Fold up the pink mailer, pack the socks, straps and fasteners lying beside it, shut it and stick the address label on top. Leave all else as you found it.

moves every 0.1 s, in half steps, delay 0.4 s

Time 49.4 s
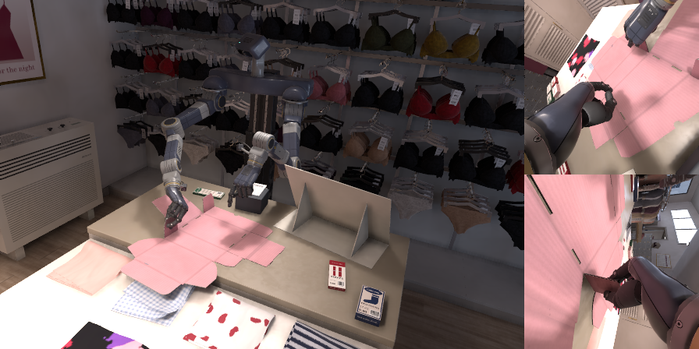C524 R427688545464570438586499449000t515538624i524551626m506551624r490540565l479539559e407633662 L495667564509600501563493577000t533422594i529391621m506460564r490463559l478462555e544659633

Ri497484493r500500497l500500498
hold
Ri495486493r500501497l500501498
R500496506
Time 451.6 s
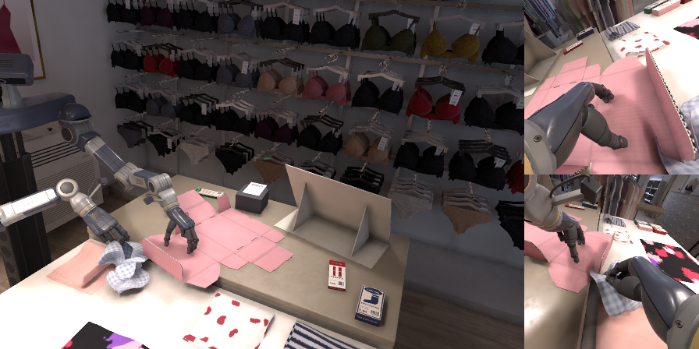C524 R392688516537591520572486432000t519566617i525569625m504562624r490543556l478542551e294665475 L441696522493596472407504536082t515505624i524407625m508408625r491459565l478461559e371669604

R498510479
R498510480
R496508480
R494506477e486496492
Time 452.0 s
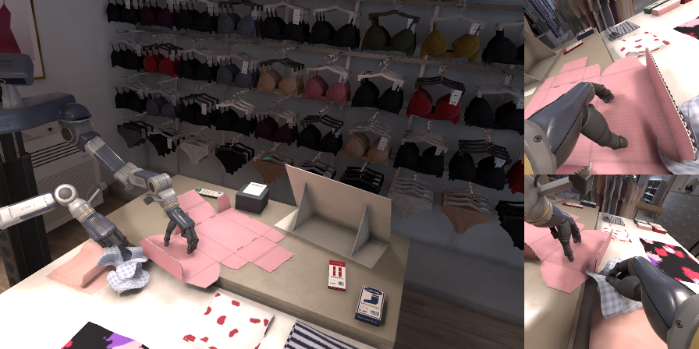C524 R392690511537591520572486432000t519566617i525569625m504562624r490543556l478542551e291667475 L441696522493596472407504536082t515505624i524407625m508408625r491459565l478461559e371669604

R495506475
R493504475
R491500474
R491500474
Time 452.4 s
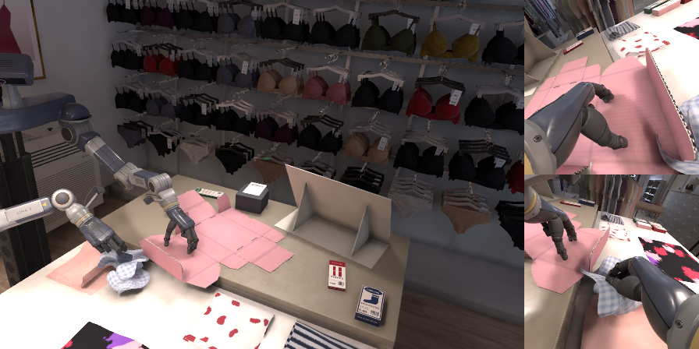C524 R392692507537591520573486433000t520566617i525569625m504563624r490543556l478542551e288668474 L441696522493596472407504536082t515505624i524407625m508409625r491459565l478461559e371669604

R493500475
R493500475
R491500474
R491500474
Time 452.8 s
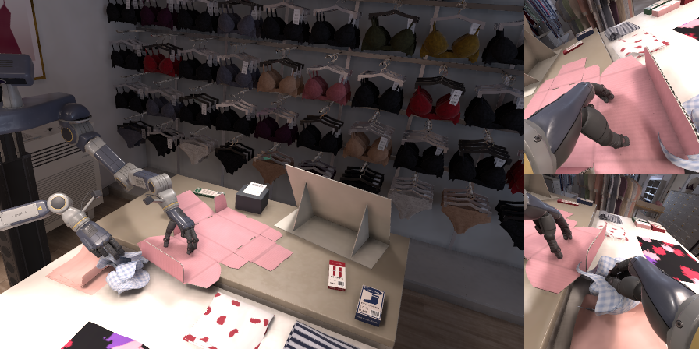C524 R391693503537591521573486433000t520566617i525569625m504563624r490543556l478542551e285667473 L441696521494596472407504536082t519504624i524407625m508408625r491459565l478461559e371670604

R493500481
hold
hold
R498498493
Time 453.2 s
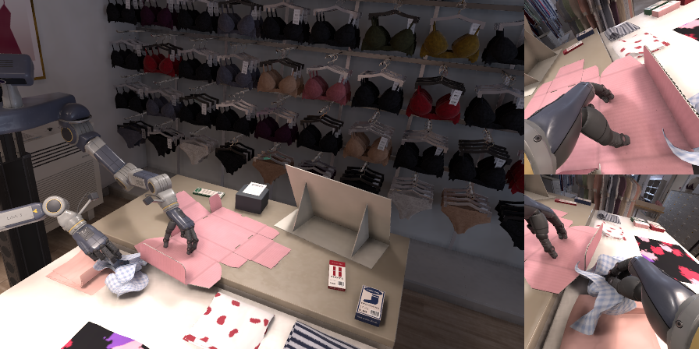C524 R390693499537591521573486433000t520566617i525569625m504563624r490543556l478542551e282668472 L441696521494596472407505536081t520503624i524407625m508408625r491459565l478461559e371670603

hold
hold
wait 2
L502520509
L502522509
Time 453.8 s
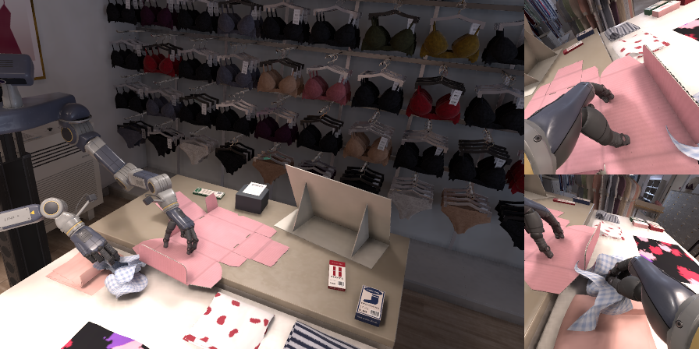C524 R389694497537591521573486433000t520566617i525569625m504563624r490543556l478542551e281668471 L441696521494596472407505536080t520503624i524407625m508408625r491459565l478461559e371670603

L502526509
L502528509
R492498491e495492494 L502530507
R487496488
R484496485
R485496481
R483494480
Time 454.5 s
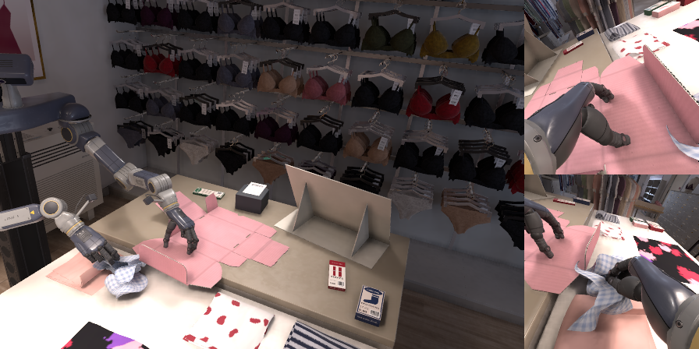C524 R389693497537591521573486433000t520566617i525569625m504563624r490543556l478542551e281668471 L441696521494596471407505536081t521503624i524407625m508408625r491459565l478461559e371670603

R481492480
R482492484
R482494482t498509494
R488494492
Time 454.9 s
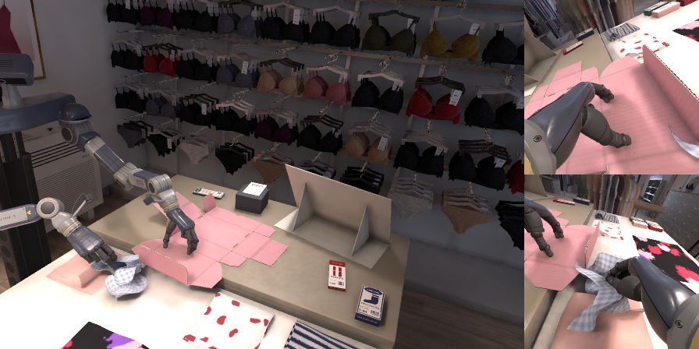C524 R387693496537591521573486433000t521566617i525570625m505563624r490543556l478542551e279667470 L441696521494596471407505536081t522504624i524407625m509409624r491459565l478461559e371670603

R491494495t498481508i499498501m501504504r500497510l501497509
R496496499i500497501m501502504
Ri500495500m501501503l500499507
R501500502i500493499m501497501 L501528511
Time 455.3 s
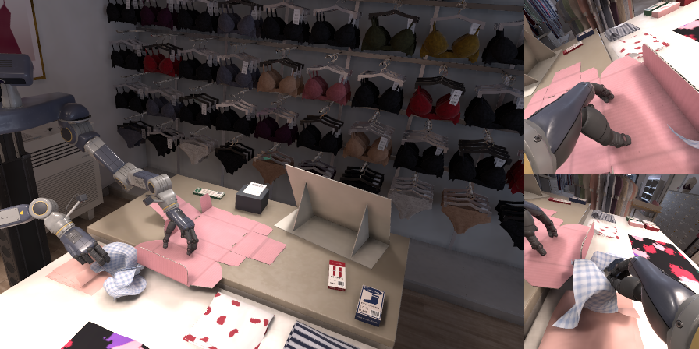C524 R383692492537591520572486432000t517566617i524568625m505558622r490543556l478542551e275667469 L441696521494596471407505536081t522503624i524407625m508408624r491459565l478461559e371670603

Ri500494500m500495500
Ri500495500m500495500
Ri500495500m500494500
R503500503i500494500m500494500
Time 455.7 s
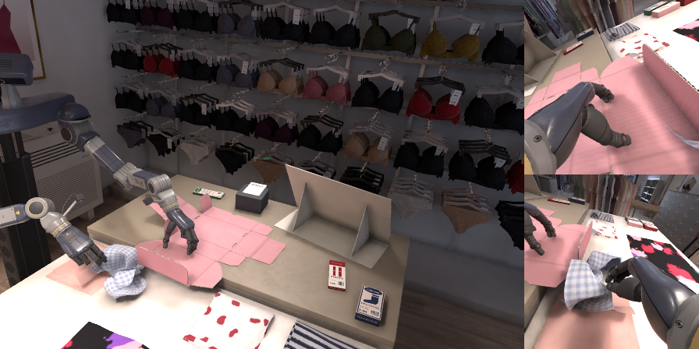C524 R382691491537591520572486432000t516551623i524565626m506560625r490540565l479539559e273667469 L441696521494596471407505536081t522504624i524407625m508408624r491459565l478461559e371670603

R505502504i499494500m500493499
Ri499494500m500493499
Ri499493499
Ri500493498
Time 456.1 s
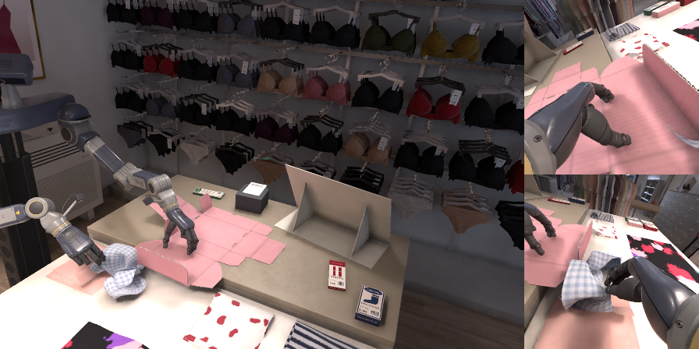C524 R382691491537591520572486432000t515547625i524558626m506555626r490540566l478539560e273667469 L441696521494596471407505536081t522503624i524407625m508408624r491459565l478461559e371670603

Rt501515495i498492497m499492495r500501499l501500499
Rt502527489i496489495m498487492r500500497l501500497
Rt504535483i495486493m498484490
Rt503533484i496485493r500500497l501500497
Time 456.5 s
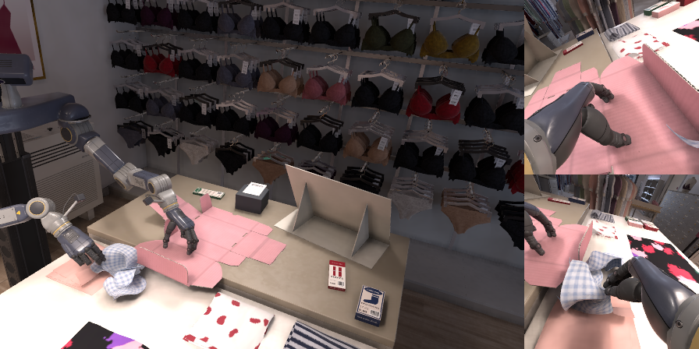C524 R382691491537591520572486432000t515544626i524553626m507550627r490540566l478539560e274667469 L441696521494596471407505536081t522503624i524407625m509408624r491459565l478461559e371670603

Rr500500497l501500497
Rr500500497
Ri499482492
R501486502t504527487i500484493m499489492 L501516511t493497500r500500501
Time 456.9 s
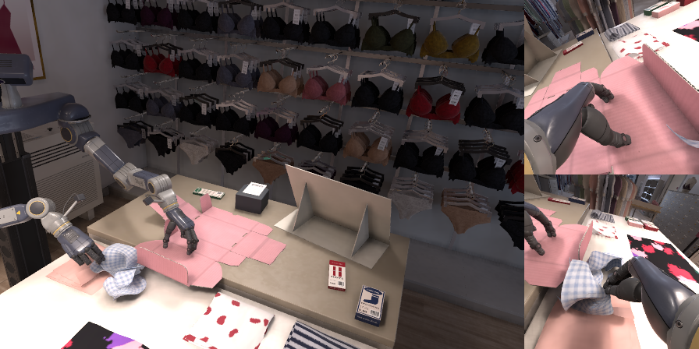C524 R382691491537591520572486432000t516546625i523552626m507548626r490540563l479539557e274667469 L441696521494596471407505536081t522503624i524407625m509408624r491459565l478461559e371670603

R501464504t502514494i501490496m500494496r500500502l500500501e507476490 L501496511
R503450505500498500500t499492500i500503499m501508500r500499503l500499502e510468486 L500478506504506495500l500500501
R505446506501498498500t499490501i498505500m500507500r499501505l500501504e514472490 L495460496502516488500t497498500m498500500
R513446506504492493500t498491500i500504500m500508501l500501503e511480493 L487456488501524482500
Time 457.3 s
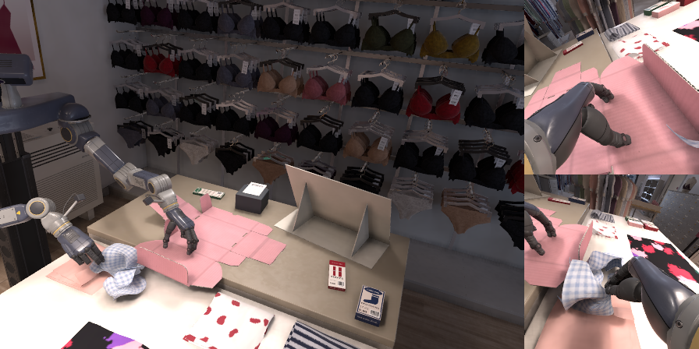C524 R382691491537591520572486432000t515546625i521553626m506547625r490540560l480539555e274667469 L441696521494596471407505536081t522503624i524407625m509408624r491459565l478461559e371670603

R527450508508486486500t499489500i500508500m500508500r500501503l500500503e509488497 L484466483502528480500m500501500
R539458510510482480500m500508500e510498501 L486478483502528480500
R543468509510480480500t500486500i499513500m500514500 L488480484500528479500t500499500i500501500m500501500
R532478505507486485500t500481500i499517500m500518500 L488480486500530479500e505498510
